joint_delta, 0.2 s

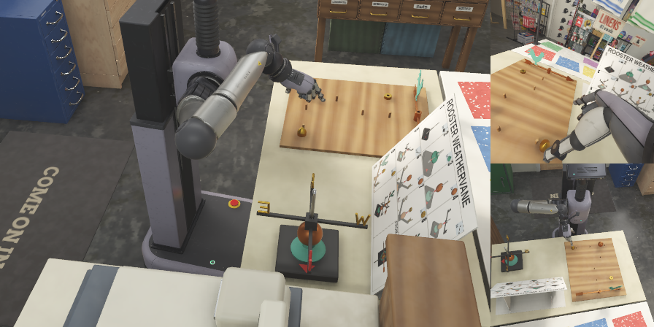R joints 144 68 82 143 -81 -75 98, 340 -63 961, 7 43 -90, 99 -16 0, 60, tips 13 -11 103, 12 88 104, 6 37 62, -8 34 56. Torso joints 573. Base. Camera 486 -1252 1799, -19 71 -67, 97 25 -1

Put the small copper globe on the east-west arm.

R459374492489468616521499t500500500i500501500m500500500r500500500 B500500500
